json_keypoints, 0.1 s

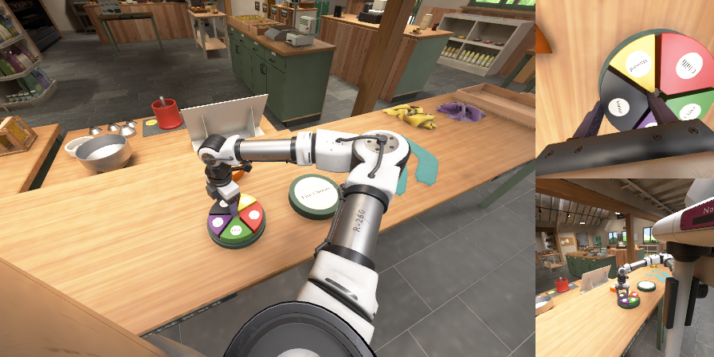R 574 300 44, -1 1 -100, -43 -90 -1, 72. Base. Head 21 45. Camera 246 29 574, 66 25 -71, 36 -93 0
{"arm": {"points": [575.0, 298.6, 164.2, 593.9, 340.9, 44.4, 554.8, 258.1, 43.9]}, "base": [0.0, 0.0, 0.000], "head": [0.366, 0.786]}

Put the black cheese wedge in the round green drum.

{"arm": {"points": [574.9, 298.3, 164.2, 597.1, 347.6, 44.6, 551.6, 251.2, 43.9]}, "base": [0.2, -0.2, 0.000]}
